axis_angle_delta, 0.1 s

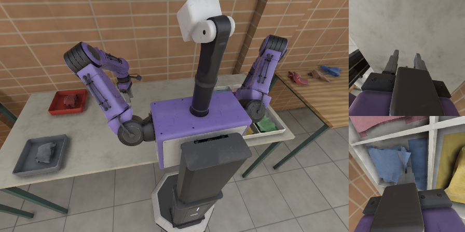R 421 -425 833, 49 -2 -87, -87 3 -49, 3. L 473 270 965, -17 -5 -98, 94 -29 -15, 44. Base. Camera -306 190 1667, 63 -17 -76, -23 -97 3

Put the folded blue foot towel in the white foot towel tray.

right position: -0.2 0.0 -0.1; rotation: 0.45 -0.70 -0.56 0.1; gripper: 0.1
base: 0.0 0.0 0.0
